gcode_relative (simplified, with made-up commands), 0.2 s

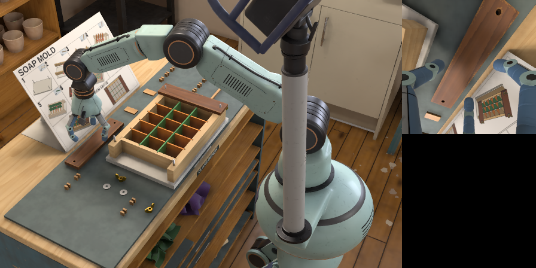R 613 129 63, 0 1 -100, 100 0 0, 86, tips 0 -51 147, 44 25 147, -44 25 146. Base. Camera -285 1069 1168, 35 -66 -66, -88 -48 1

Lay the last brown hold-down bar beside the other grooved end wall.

G91 G1 X0.3 Y0.3 Z-1.2 A0.0 B0.0 C0.0 S86.3
